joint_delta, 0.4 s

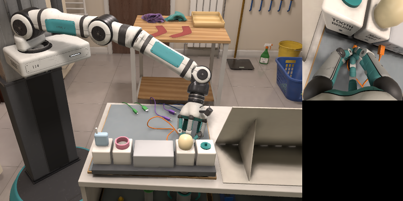R joints -28 82 33 137 -70 34, 794 212 882, 32 -56 -77, -94 -27 -20, 5, tips 0 -9 147, 10 -2 148, 4 8 148, -8 12 146, -12 -5 146. Torso joints 732. Base. Camera 1299 -415 1560, -63 56 -53, 67 75 0

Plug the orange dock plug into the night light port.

R492451598480558506495t500507496i488503493m495490494r503495497l506502497 B500500500
